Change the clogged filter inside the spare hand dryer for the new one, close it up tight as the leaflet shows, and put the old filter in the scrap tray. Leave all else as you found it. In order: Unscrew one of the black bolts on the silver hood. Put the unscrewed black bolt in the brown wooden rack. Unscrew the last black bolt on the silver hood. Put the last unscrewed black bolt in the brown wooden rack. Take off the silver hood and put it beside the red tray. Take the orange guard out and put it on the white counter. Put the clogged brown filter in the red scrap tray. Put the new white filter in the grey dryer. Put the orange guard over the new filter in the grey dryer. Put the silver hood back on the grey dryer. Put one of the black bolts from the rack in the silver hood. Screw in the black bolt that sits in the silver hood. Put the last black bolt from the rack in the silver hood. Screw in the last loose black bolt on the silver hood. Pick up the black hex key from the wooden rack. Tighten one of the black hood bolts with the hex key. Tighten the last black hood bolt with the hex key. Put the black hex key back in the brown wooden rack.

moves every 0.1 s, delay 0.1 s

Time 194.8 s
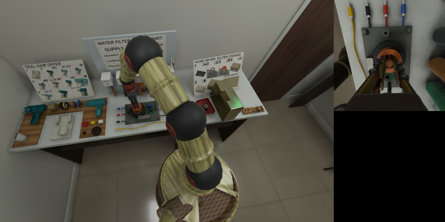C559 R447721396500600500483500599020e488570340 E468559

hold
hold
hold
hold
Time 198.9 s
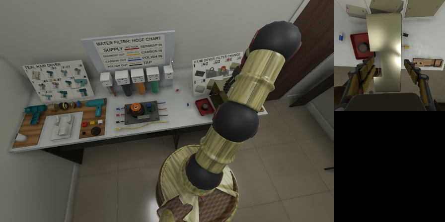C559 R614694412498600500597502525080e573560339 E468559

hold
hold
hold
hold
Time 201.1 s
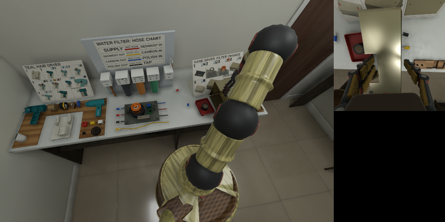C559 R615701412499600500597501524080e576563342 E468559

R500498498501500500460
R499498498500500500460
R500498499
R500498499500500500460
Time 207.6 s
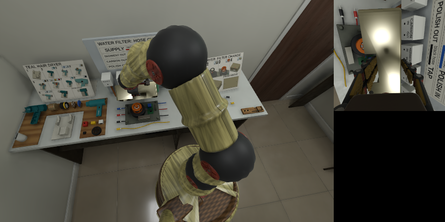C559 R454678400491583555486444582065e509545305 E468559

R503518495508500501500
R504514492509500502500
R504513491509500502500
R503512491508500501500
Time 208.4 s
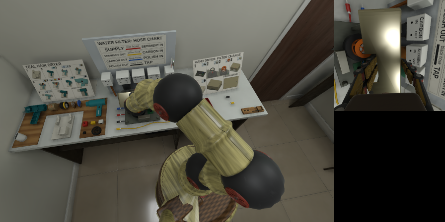C559 R454695396488568572489427567065e511566298 E468559

R504508493504500501500
R504507494504500500500
R503507494505500500500
R502508493505500501500
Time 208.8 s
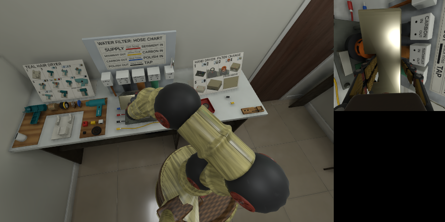C559 R455700394487565575489424564065e511571297 E468559

R503508492506500501500
R504507490507500501500
R504507488508500501500
R504508487509499501500
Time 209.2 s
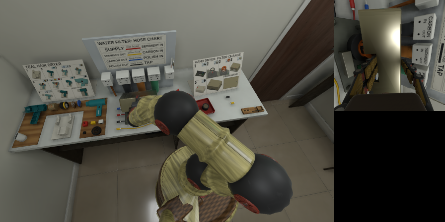C559 R455704391487560579490420559065e511577295 E468559

R504508487510499501500
R504509487510500501500
R503509488509500501500
R503509488510500501500
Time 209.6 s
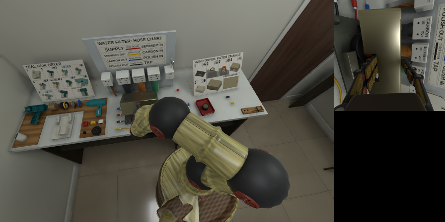C559 R456709386485548587492412547065e506583296 E468559

R503510488510500501500
R503512488510500501500
R503514487512500502500
R504517487513500502500
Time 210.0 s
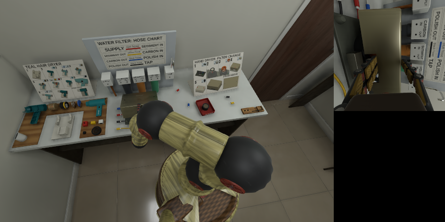C559 R457714381484535593494406534065e496591298 E468559

R504519487514500502500
R504519488513500502500
R504518489512499502500
R503514492510499501500
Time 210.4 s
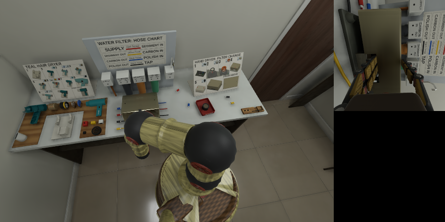C559 R458722376484514598498401514065e484610299 E468559

R503511494508500501500
R502508495505500500500
R502505496503500500500
R502503498502499500500
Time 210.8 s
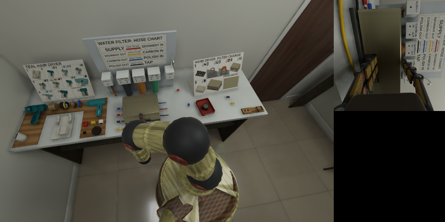C559 R459728373483501599500400501065e479624299 E468559

Re467500515
Re468496515
Re468496515
Re468496515
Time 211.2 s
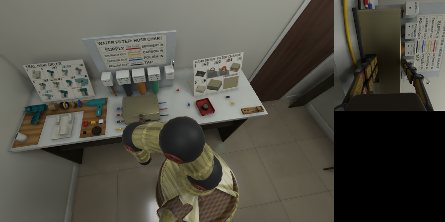C559 R459729372483499599500400499065e478627299 E468559

hold
hold
R502499499499500500515
hold
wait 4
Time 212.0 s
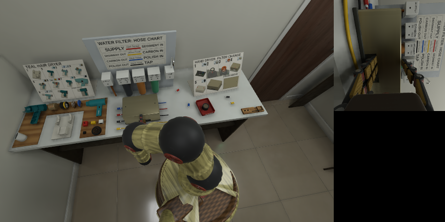C559 R459730372483499599500400499068e478627299 E468559

hold
hold
R501498498e495500501
R502498495
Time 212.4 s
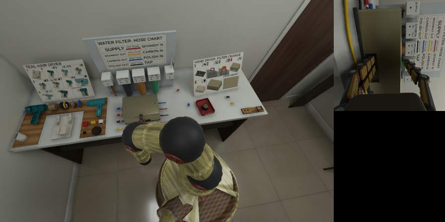C559 R459730372483500599500400500080e478626299 E468559

R504497490498500499500
R506496486496500499500
R507492483492500499500
R508488482486500498500
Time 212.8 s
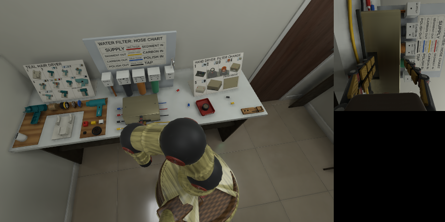C559 R460730368483503599499400503080e477624297 E468559

R508482487480500497460
R508478494475501497460
R509476500472501496460
R510476505469501495500
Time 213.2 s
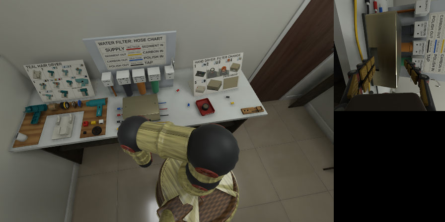C559 R463724363483530594495405530080e484599294 E468559

R511476509468501495460
R512476512468501495460
R514479513468502496462
R519482514470505497500
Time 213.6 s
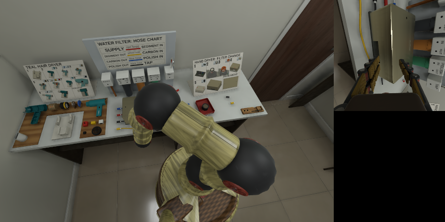C559 R466715366488570570488429569049e502567297 E468559

R523486514474507498500
R520492512482507500500
R516497508489506500500
R515498504493505500500
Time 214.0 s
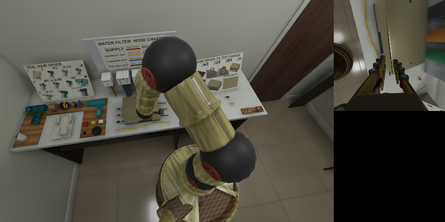C559 R474710370494591541493459591020e506550309 E468559

R515497503494504500500
R515497503494504500500
R515499504494504500500
R514499505494505500500
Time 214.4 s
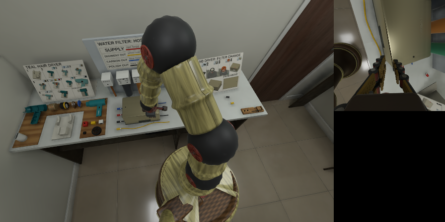C559 R480709372497595531499469595020e506546317 E468559

R514499505494505500500
R515500504494505500500
R517500503494505500500
R517499503495505500500
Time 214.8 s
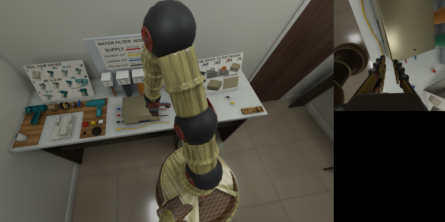C559 R485709373498597523505477597020e506543325 E468559

R517499502495505500500
R516499502495505501500
R516499503495506501500
R516499504495506500500
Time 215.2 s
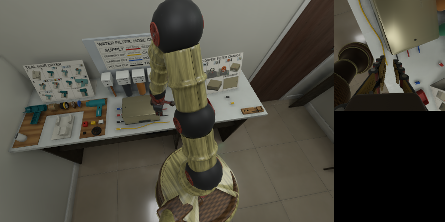C559 R492710375499599514513486598020e510543328 E468559

R516499504495505500500
R528499505494510501500
R546498507492518501500
R560499509493523501500
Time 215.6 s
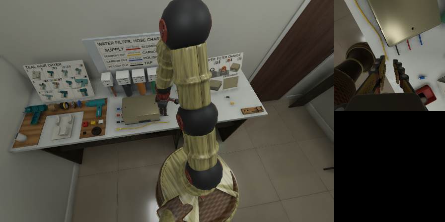C559 R501710377500600506524494597020e516544332 E468559

R565500509497525500500
R565502508499526500500
R564503507500526499500
R564505508500526498500
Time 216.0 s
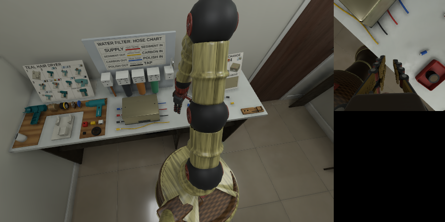C559 R526711381498600500557501582020e531545336 E468559

R563505509501526498500
R563503509500526498500
R565501509500525498500
R565500508500525499500
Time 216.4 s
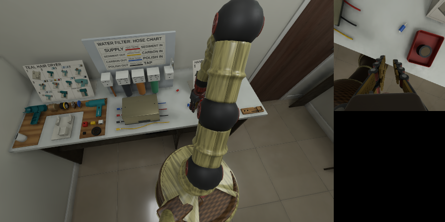C559 R553713386498600500584502555020e548548340 E468559

R564500506501526499500
R563501506501526498500
R563502505500526498500
R563503506500526498500
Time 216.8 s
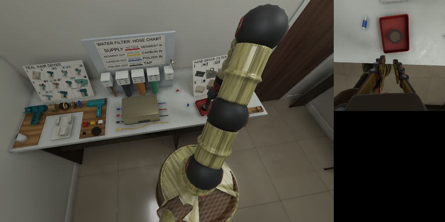C559 R580714390498600501598502519020e563552341 E468559

R562503508500526498500
R562504509500526498500
R563506508500526499500
R563509506500526499500
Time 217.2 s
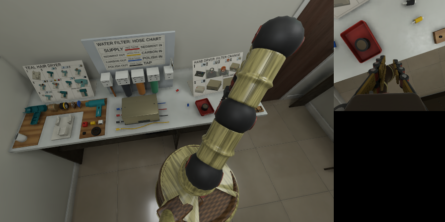C559 R607716394499600500598501481020e577559342 E468559

R562512506500526498500
R561514507500525498500
R560515508500525498500
R554517507500523498500
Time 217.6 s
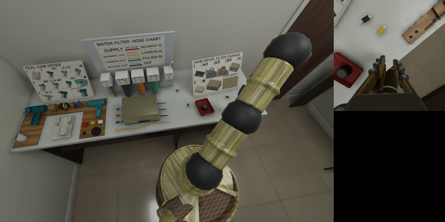C559 R633722397499600500584501446020e592571343 E468559

R546520505501520499500
R534521503501515499500
R521520501500509498500
R510516500500505498500
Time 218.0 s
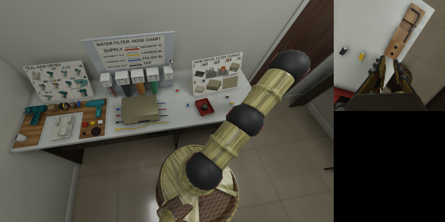C559 R652730400498600500566501425020e603586345 E468559

R503511500
R500506500
hold
hold
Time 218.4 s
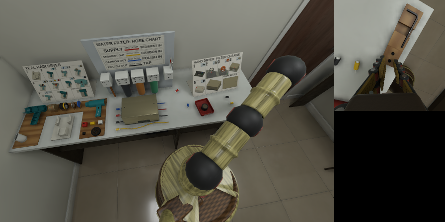C559 R656737401500600500561500421020e605591346 E468559

hold
R499501498
R499503498
R499506497
R499508497
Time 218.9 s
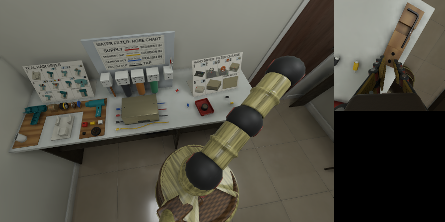C559 R656738401500600500561500421020e606592347 E468559

R499508496
R499506497500500500479
R499502498
R499500499
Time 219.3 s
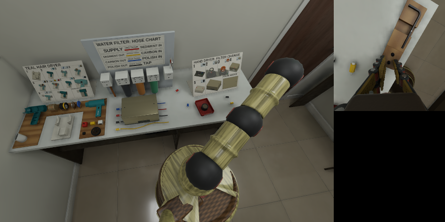C559 R656742400500600500561500421020e606594347 E468559

hold
hold
hold
hold
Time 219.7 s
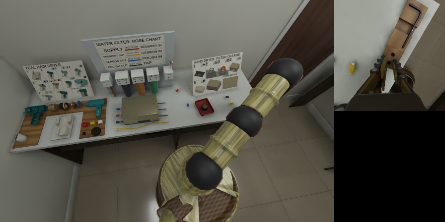C559 R656742400500600500561500421012e607595348 E468559

hold
R499496498
R499493498
R498486499
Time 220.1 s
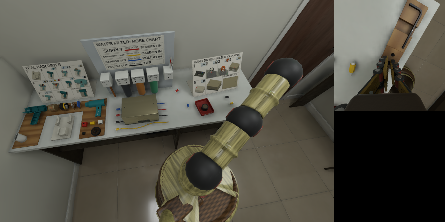C559 R655742400500600500561500421005e606594347 E468559

R496480498500498500500
R490469498500495500500
R484460499500491500500
R473455498500485500500
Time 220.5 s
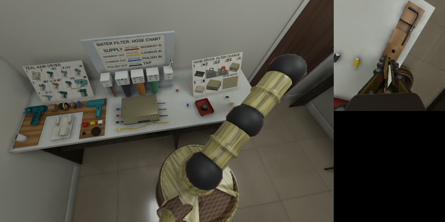C559 R654736400500600500563500422004e603587345 E468559

R463455496500480501500
R455461496500475501500
R449471495499470501500
R442483496499466501500
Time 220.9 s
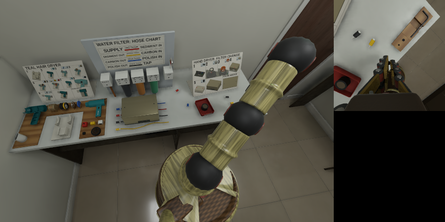C559 R639716399501600502583500444004e592570341 E468559

R438491498499464501500
R435496497499463501500
R433499496500462501500
R433499496500462501500
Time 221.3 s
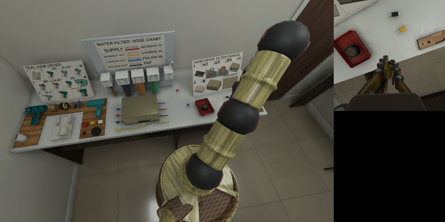C559 R617712398500600501599500486004e578560341 E468559

R433498496500462501500
R433499497500461501500
R433501497500461501500
R434501497500462501500
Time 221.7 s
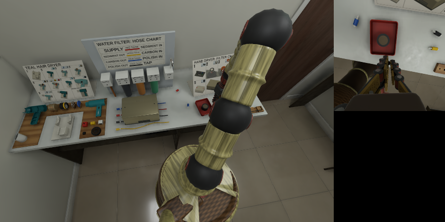C559 R586712397500600500588500548004e564554342 E468559

R434499497500462501500
R434499497500462501500
R434499498500462501500
R433500498500461501500
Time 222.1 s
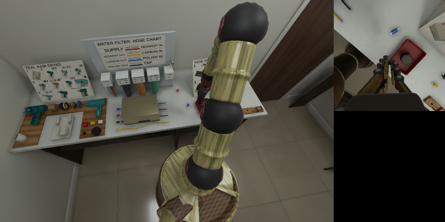C559 R558712396501600500548500588004e548551342 E468559

R433499498500461501500
R433499497500462501500
R433498498500462501500
R434497497499462501500
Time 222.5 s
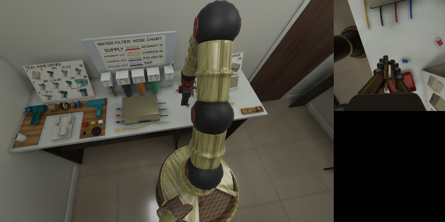C559 R530712395501600500493500600004e532550342 E468559

R435497497499462502500
R434499497500461502500
R433500495500461501500
R432499495500462501500
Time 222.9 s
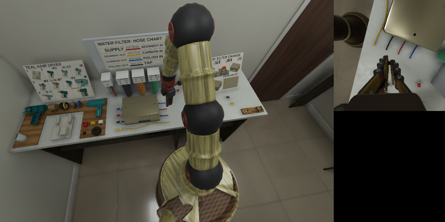C559 R502712394501600500440501580004e517552341 E468559

R432498495500462501500
R434497495499462502500
R434498495499462502500
R435499496500462501500
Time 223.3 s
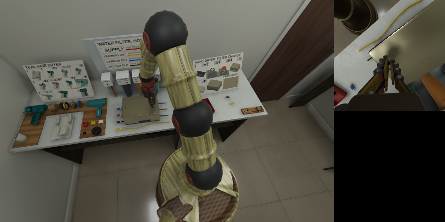C559 R477711392502600500409502542004e502555338 E468559

R435500497500463501500
R438500498500464502500
R444501498500467502500
R455502499500473501500
